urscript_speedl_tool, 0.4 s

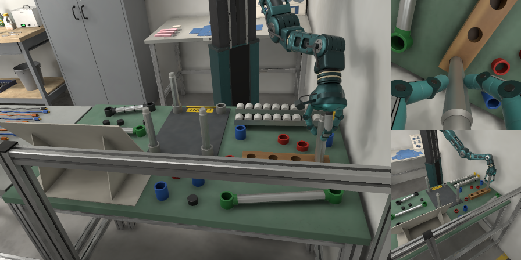R 317 524 730, 0 100 0, 19 0 98, 22, tips 0 -19 151, 18 10 151, -16 9 151. Base. Camera 664, -6 54 84, 99 11 0

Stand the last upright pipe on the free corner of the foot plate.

speedl(in_tool([0.047, 0.056, -0.109, 0.01, 0.00, 0.10]), a=5)
rq_move(243)
set_thumb([0.000, 0.000, 0.000])
set_index([0.000, 0.000, 0.000])
set_middle([0.000, 0.000, 0.000])
set_base([0.000, 0.000, 0.000])
